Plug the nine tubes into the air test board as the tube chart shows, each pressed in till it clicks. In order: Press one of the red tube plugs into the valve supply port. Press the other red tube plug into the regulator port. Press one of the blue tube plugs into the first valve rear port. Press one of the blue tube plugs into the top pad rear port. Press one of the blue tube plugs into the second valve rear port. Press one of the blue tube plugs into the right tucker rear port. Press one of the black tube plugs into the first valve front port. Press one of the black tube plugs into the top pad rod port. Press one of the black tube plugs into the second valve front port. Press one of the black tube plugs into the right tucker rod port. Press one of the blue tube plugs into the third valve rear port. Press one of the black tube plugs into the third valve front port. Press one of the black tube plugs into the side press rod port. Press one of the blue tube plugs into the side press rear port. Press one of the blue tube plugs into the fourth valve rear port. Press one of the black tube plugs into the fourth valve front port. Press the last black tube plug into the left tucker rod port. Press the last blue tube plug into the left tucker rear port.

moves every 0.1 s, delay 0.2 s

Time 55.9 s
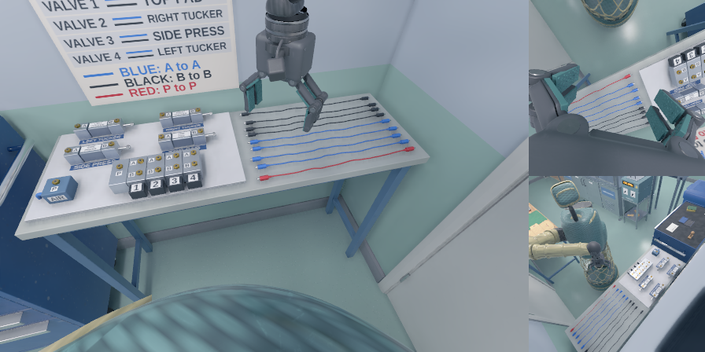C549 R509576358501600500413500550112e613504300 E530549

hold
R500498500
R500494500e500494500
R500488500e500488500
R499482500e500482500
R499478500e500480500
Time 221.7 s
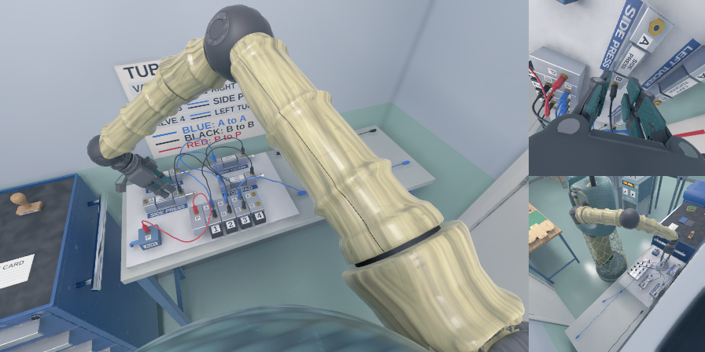C547 R415664394536591521450500586028e490541365 E482547

R508439492498496499500e521460493
R518442490496491498500e530461496
R535452490492483496500e543465502
R549465489489476495500e554471507
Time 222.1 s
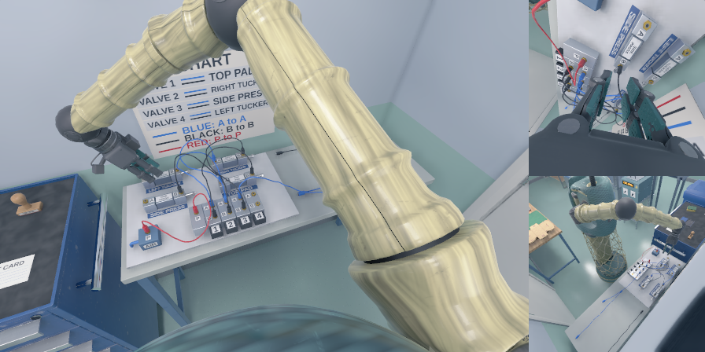C547 R414636389536591522446501584028e499520361 E482547

R558478490486471494500e561480511
R562485490485468493500e563487511
R564490491484467492500e564493511
R564493491484468492500e563497509
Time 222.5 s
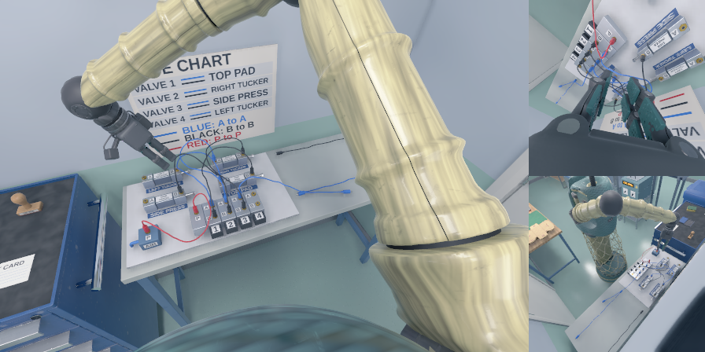C547 R432622385535591521423515562028e517512364 E482547

R564498495483469491500e560502508
R565502498482469490500e557507507
R565507501482470489500e554512507
R564511504482471488500e547513505
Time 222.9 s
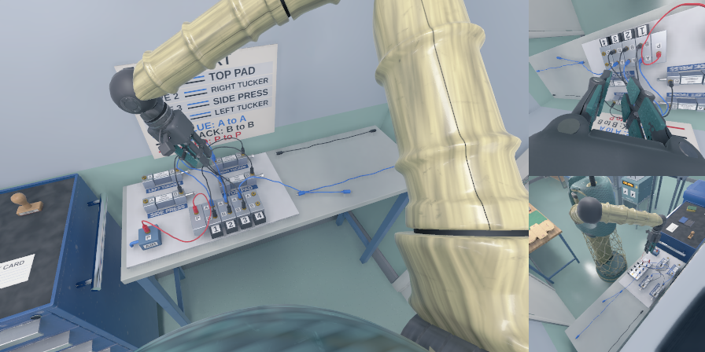C547 R462619382536592516407536507028e551510368 E482547

R563516506481472486500e539516505
R561520509481473485500e533517505
R560523512481474484500e526518505
R560524514481475484500e522516504
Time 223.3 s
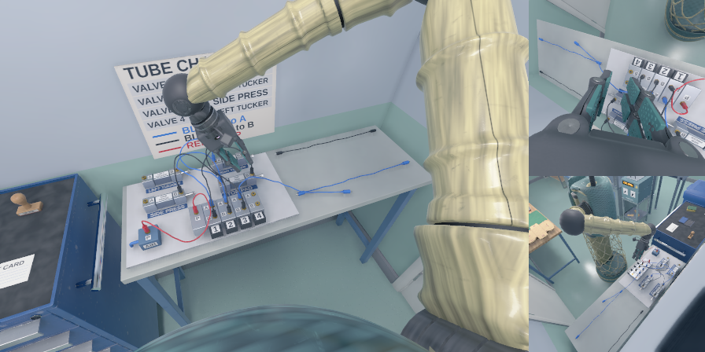C547 R486623383545589511419546463028e566515370 E482547

R559526513481475484500e519516504
R557528512481475484500e516518505
R555532511482477483500e510518506
R552537510482480483500e503520508
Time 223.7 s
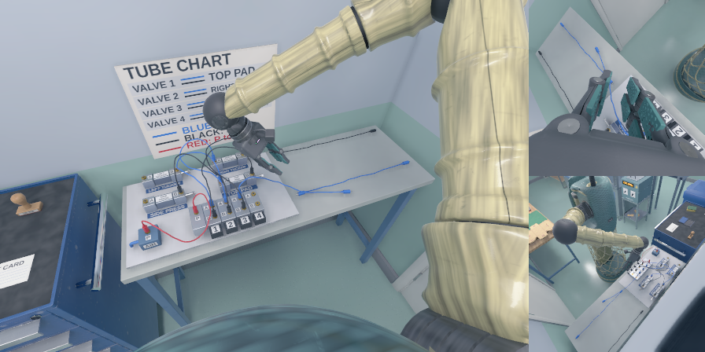C547 R512633389561579508451545425028e577522371 E482547

R548543507483482483500e495525511
R543546505484484483500e488529514
R538547503485486483500e479528515
R533546502486488484500e462520514
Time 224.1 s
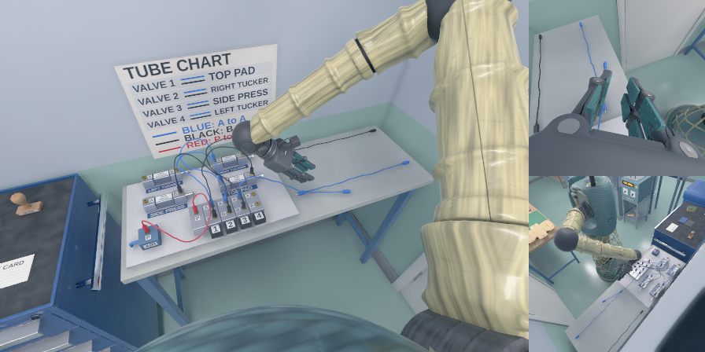C547 R537651393577563509490527404028e578534376 E482547

R526539501489490487500e462517511
R519529500492493490500e476518508
R515522500494495493500e487517506
R513517500495496495500e492515505
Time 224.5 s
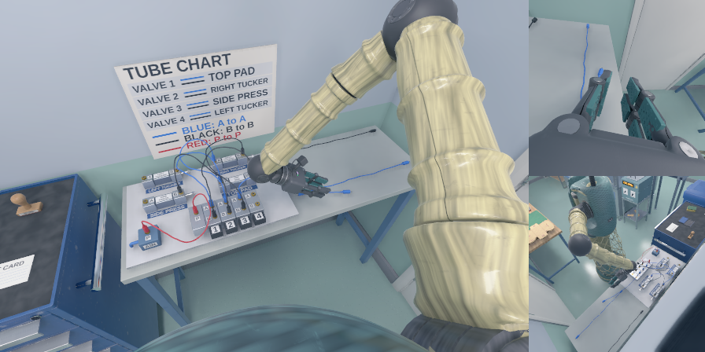C547 R549667394587548512509509401028e567540380 E482547

R508511500497497496500
R504507500498498498500
R501503500499499499500
hold
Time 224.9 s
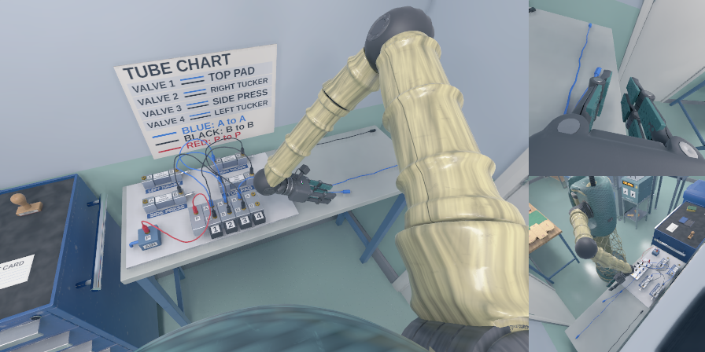C547 R554675394590541514515501401028e562547382 E482547

hold
R508500508
R515500516500502500500e513501499
R521500522e517500498
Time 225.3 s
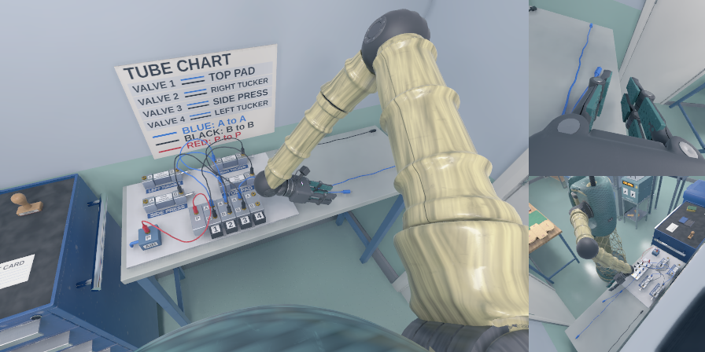C547 R555676395590540514516500401028e562547382 E482547

R523500525500502500500e516500498
R520500523500502500500
R516499518500502500500
R512499513
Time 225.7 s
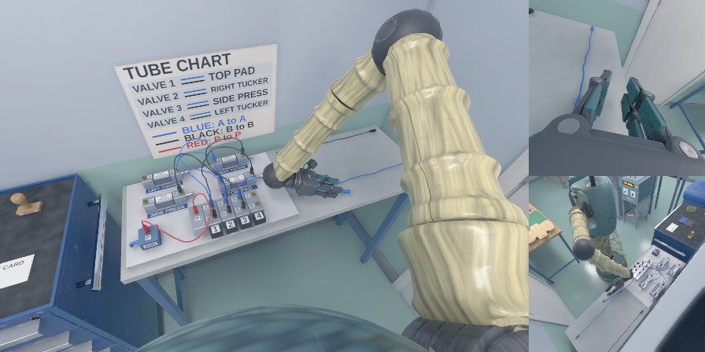C547 R563676403591540512513500401028e568547382 E482547

R509499510
R507499508501501500500
R505499506e507502499
Re506501499
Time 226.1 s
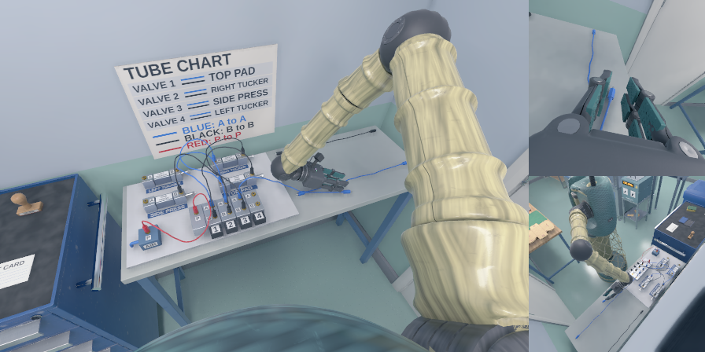C547 R569676410591540510511499401028e571547382 E482547

hold
hold
hold
hold
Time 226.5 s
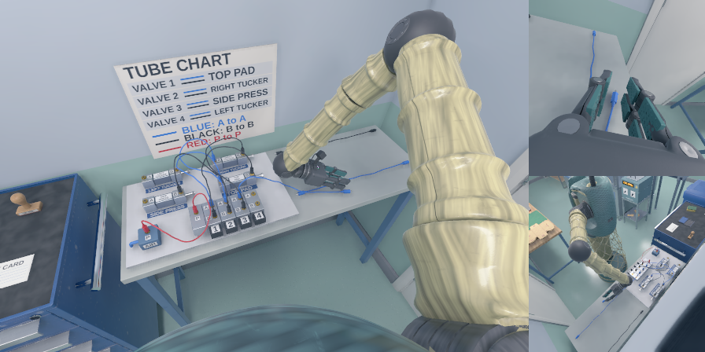C547 R570675411591540509510500400028e572547381 E482547

R507509498500502500500
R513518497500503500500
R514520497500503500500
R510516498e505513502
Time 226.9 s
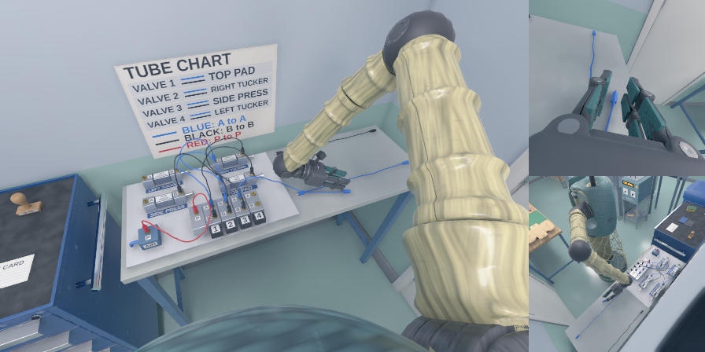C547 R571677411591540508509500400028e573548382 E482547

R505513499500501500500e503513502
R503511499
R501507500
hold
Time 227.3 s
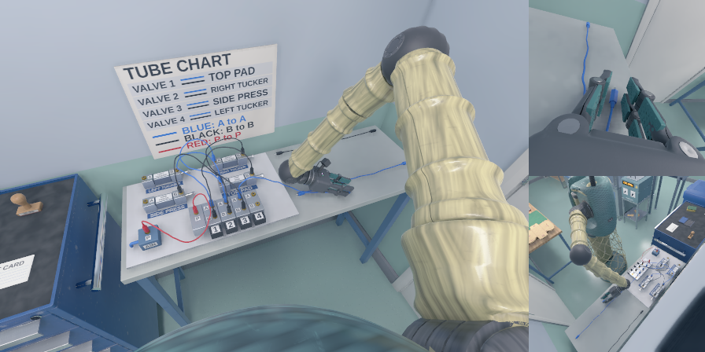C547 R576685410591540505506500400028e574555382 E482547

R500503499500500501490
R501503499500500501490
R501503499499500501490
R500503500500500501480
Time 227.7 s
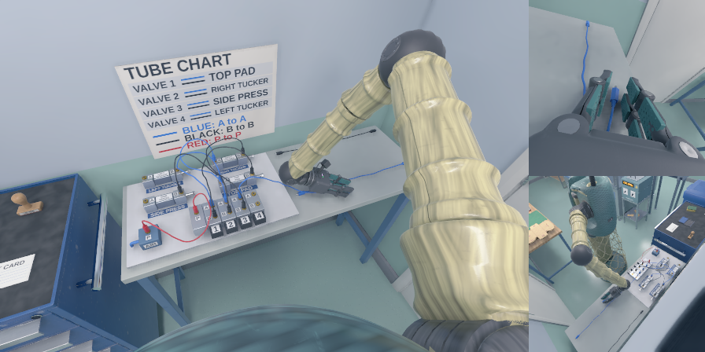C547 R576686411592540505505501400028e573556383 E482547

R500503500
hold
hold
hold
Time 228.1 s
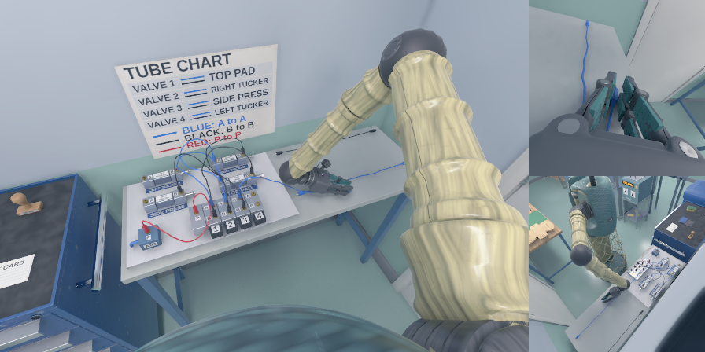C547 R576686411591540505505501400014e574555383 E482547

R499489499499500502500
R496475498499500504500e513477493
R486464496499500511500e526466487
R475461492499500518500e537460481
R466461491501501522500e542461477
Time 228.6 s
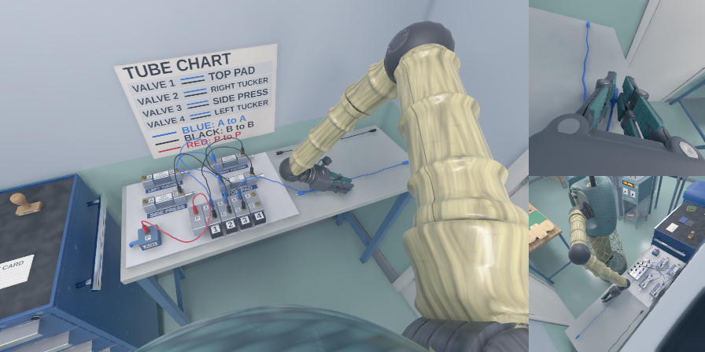C547 R575679410589545505506500400014e580546379 E482547

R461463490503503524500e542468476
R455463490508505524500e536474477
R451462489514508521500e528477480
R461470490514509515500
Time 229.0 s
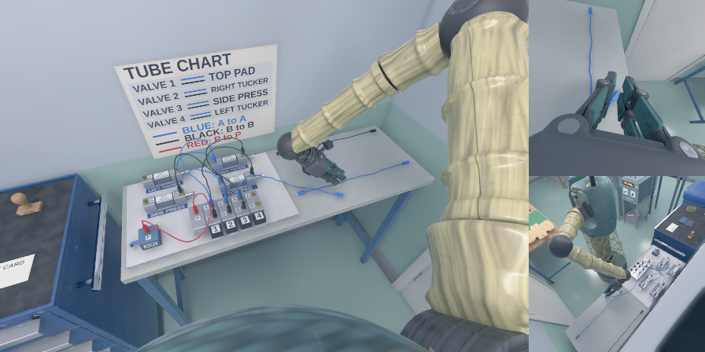C547 R562665407573568505504503400007e593534372 E482547

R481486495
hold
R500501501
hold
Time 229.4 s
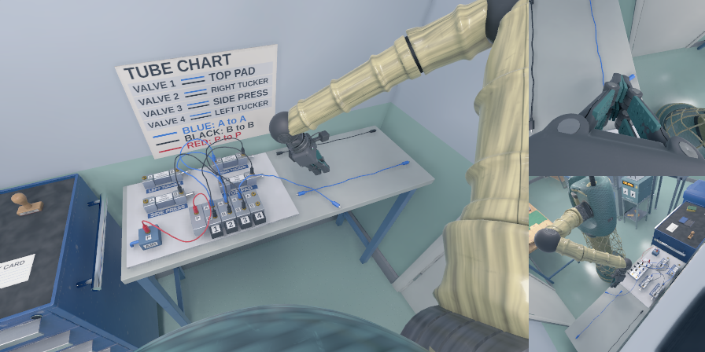C547 R547653403557581512492520402000e600527367 E482547

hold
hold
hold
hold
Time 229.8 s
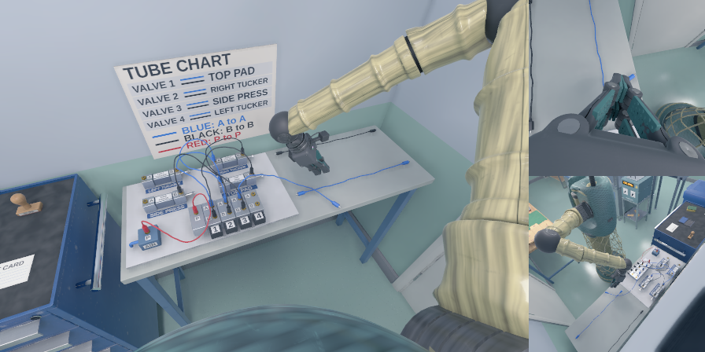C547 R547653403557581511492519402000e600527366 E482547

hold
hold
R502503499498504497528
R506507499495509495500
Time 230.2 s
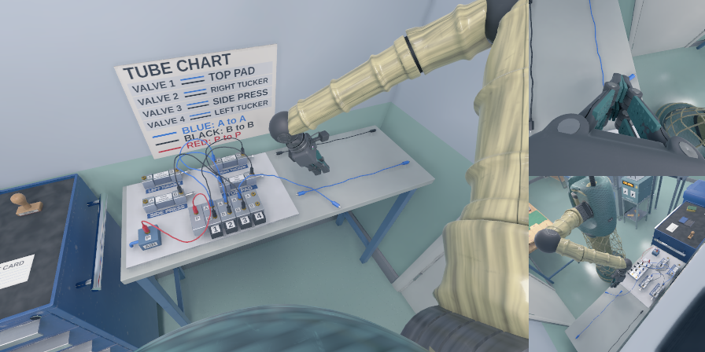C547 R547653403557581511492519402000e600527366 E482547

R509511500492514492500
R511513501490517490500e479518515
R511514500489519489500e480523516
R512515500489520488500e478527517
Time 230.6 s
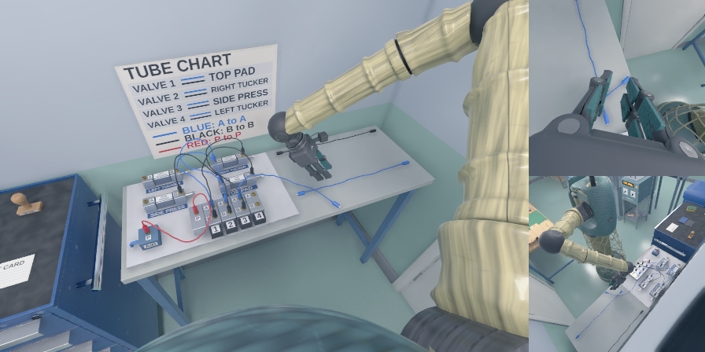C547 R550656403564577498481514403028e595530369 E482547

R512515500489521488500e479528516
R512515500489521488500e482530514
R511514500489519489500e480528513
R510514500490517490500e472518511
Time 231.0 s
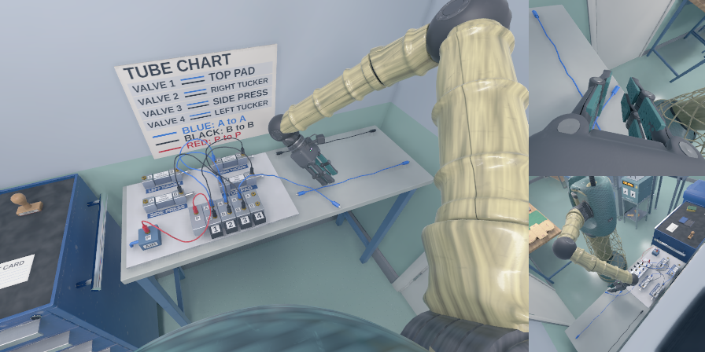C547 R555662403570563466454503411028e586541376 E482547

R508513500492514491500e468513510
R505512500494511493500e472512508
R503514500497506496500e482511505
R502515500499503498500
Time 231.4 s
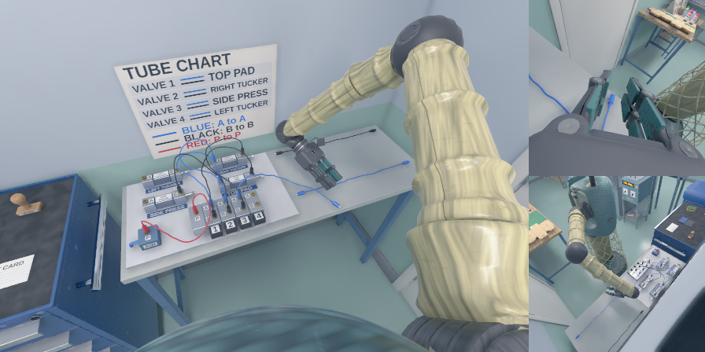C547 R560668403566545440433500426028e575550381 E482547

R501512499
R500508500
hold
R500501499
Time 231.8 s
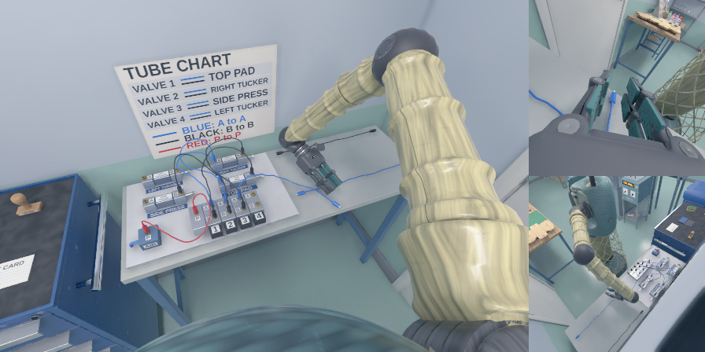C547 R561674403564540434428500431028e570555383 E482547

hold
hold
hold
R504508493500499500500
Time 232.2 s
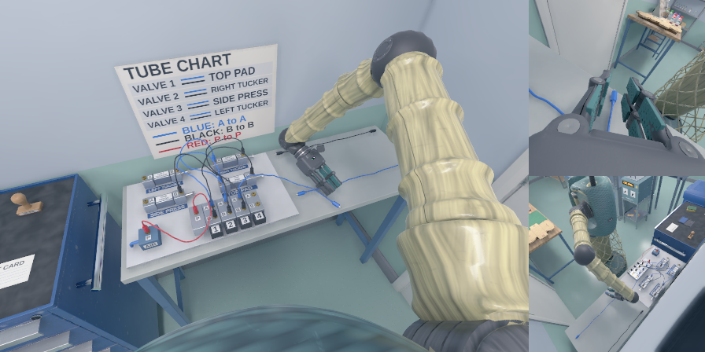C547 R561676403564540434428501431028e570556383 E482547

R508516486
R509519486
R506517490e507510500
R503514494
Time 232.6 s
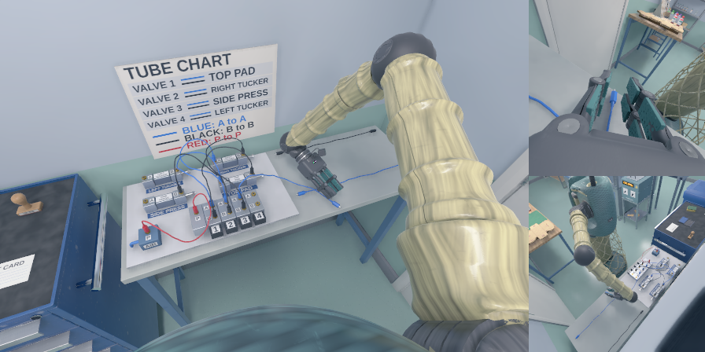C547 R563679400564540435429500430028e570558384 E482547

R502511496
R500506498
hold
R500502499500500501490
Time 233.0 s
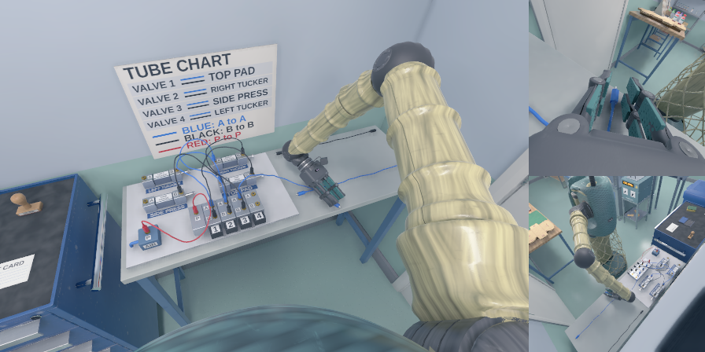C547 R565686397564540435429500430028e571562384 E482547

R500502500500500501490
R499502499500500501490
R498502499500500500490
R499502499500500500483
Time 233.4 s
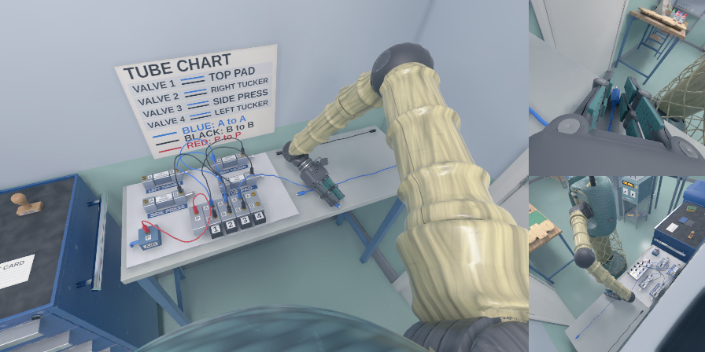C547 R565686398564540435429501430019e571562384 E482547

R499501499500500501500
hold
hold
R498488499501500501500
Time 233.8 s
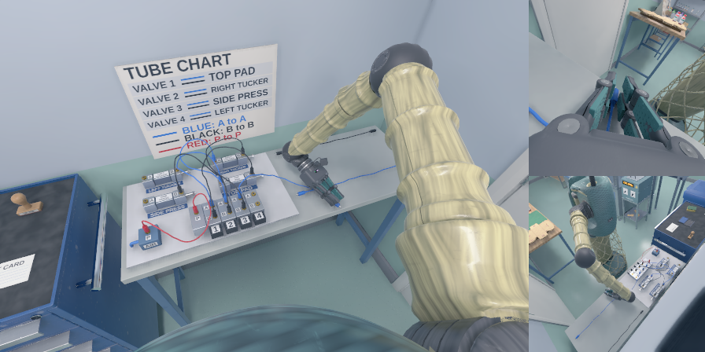C547 R565686398565540435429501430014e571562384 E482547

R495474498502500503500
R485464498507500508500e519461490
R475462496512500512500e527454485
R468463495516500515500e529451481
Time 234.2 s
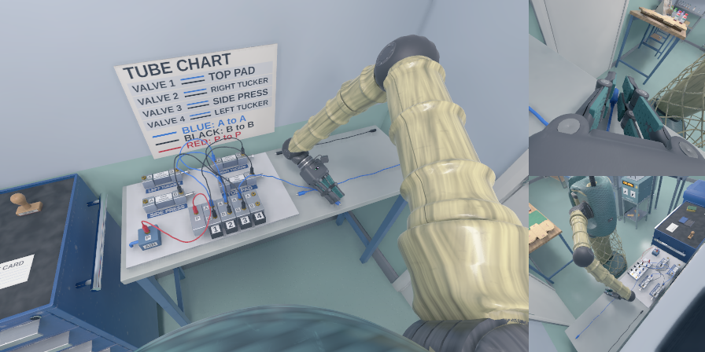C547 R564681397564543436429500429014e573556382 E482547

R465466495518500516500e529454479
R463468496520500515500e528456477
R463468496521499514500e523459477
R463470496522498512500e516462478
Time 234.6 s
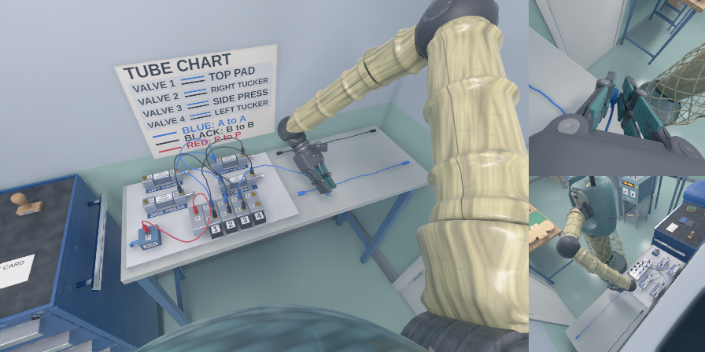C547 R549664395551571452430502429014e587532373 E482547

R463471496523497511500e511463478
R464472497524497510500e505464479
R465472497524497509500e501465480
R465473497524497509500e496467481
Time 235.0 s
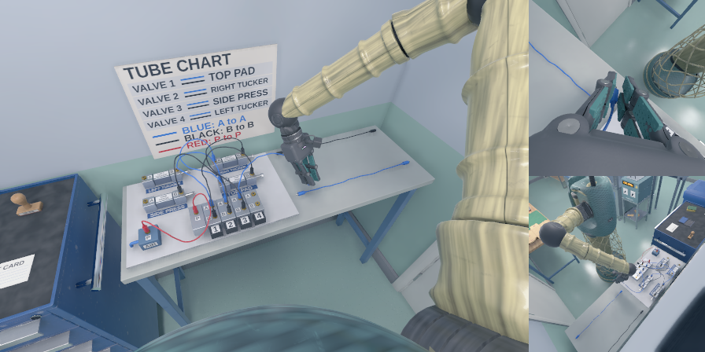C547 R533651394538591482431514429014e591515364 E482547

R465473497524498509500e492468481
R464472497524499509500e488469482
R461471497523500510500e484472484
R455470496523504512500e479475487
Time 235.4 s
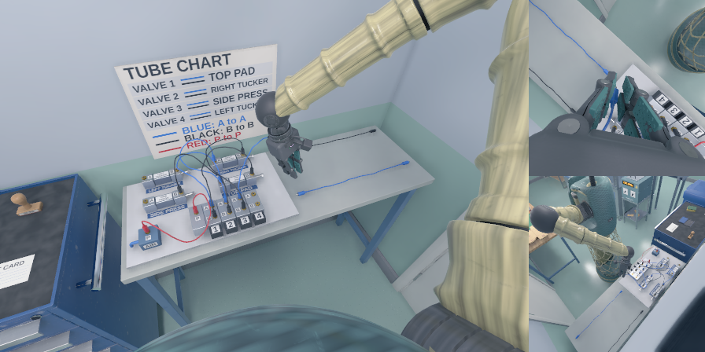C547 R518639393525595517431530435014e587501356 E482547

R450470496521510514500e475480492
R446472495517517517500e473487497
R444475494512522520500e471493501
R445480493507526521500e472498505
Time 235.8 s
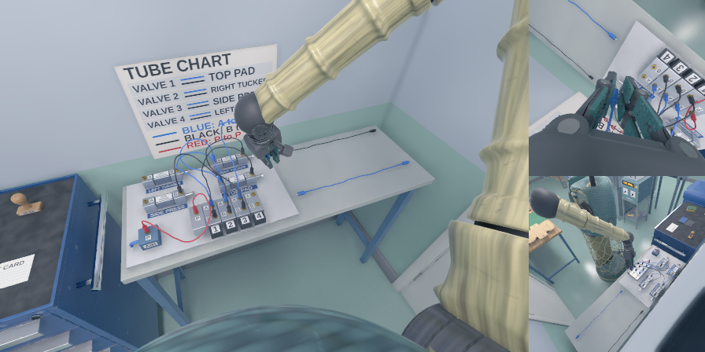C547 R500627391513589543421536450014e580493352 E482547

R447484494503529521500e472503508
R444490493499531520500e465506510
R441494492497531518500e457507510
R439501491495530515500e450510511
